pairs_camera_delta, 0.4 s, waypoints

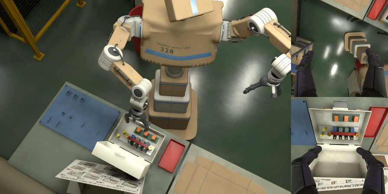R -47 149 1533, -7 57 82, 88 42 -21, 88, tips 0 -53 146, 0 51 147. L 529 -20 1330, 1 43 90, -100 -6 4, 126, tips 0 75 146, 0 -74 147. Base. Camera 1718, -1 -43 -90

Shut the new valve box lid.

R: position x=-48 y=+66 z=-70 rotation rx=-11.3 ry=-5.4 rz=+2.7 grip=-4 thumb thumb_x=+0 thumb_y=-3 thumb_z=+0 index index_x=+0 index_y=-8 index_z=+0 | L: position x=+0 y=+0 z=+0 rotation rx=-0.1 ry=+0.0 rz=+0.0 | base forward=-1 left=+0 turn_left=+0.0
